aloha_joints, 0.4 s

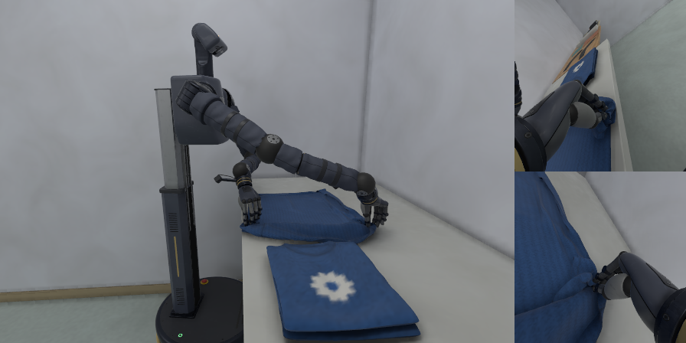R joints 57 21 -53 26 102 -51 -76, 696 -230 32, 9 11 -99, 60 79 14, 0, tips 15 38 126, 22 51 126, 3 53 126, -12 49 122, -28 50 110. L joints 28 2 -92 97 0 -48 35, 247 -244 32, 10 -25 -96, -34 90 -27, 0, tips 14 -40 124, 23 -52 126, 2 -49 125, -13 -49 122, -28 -50 110. Torso joints 802. Base. Camera 378 -1178 447, -9 97 -23, 100 9 -2
[0.482, 0.026, -1.609, 1.694, 0.007, -0.832, 0.609, 0.00, 0.014, -0.040, 0.124, 0.023, -0.052, 0.126, 0.002, -0.049, 0.125, -0.013, -0.049, 0.122, -0.028, -0.050, 0.110, 0.988, 0.364, -0.933, 0.448, 1.787, -0.885, -1.331, 0.00, 0.015, 0.038, 0.126, 0.022, 0.051, 0.126, 0.003, 0.053, 0.126, -0.012, 0.049, 0.122, -0.028, 0.050, 0.110, 0.802, 0.000, 0.000, 0.000]

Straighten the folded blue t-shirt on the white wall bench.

[0.482, 0.026, -1.609, 1.694, 0.008, -0.834, 0.609, 0.48, 0.015, -0.013, 0.123, 0.020, -0.078, 0.124, 0.005, -0.076, 0.124, -0.013, -0.075, 0.121, -0.027, -0.077, 0.109, 0.987, 0.364, -0.933, 0.448, 1.787, -0.884, -1.330, 0.48, 0.015, 0.014, 0.124, 0.021, 0.077, 0.125, 0.004, 0.075, 0.126, -0.012, 0.072, 0.121, -0.027, 0.076, 0.110, 0.802, 0.000, 0.000, 0.000]
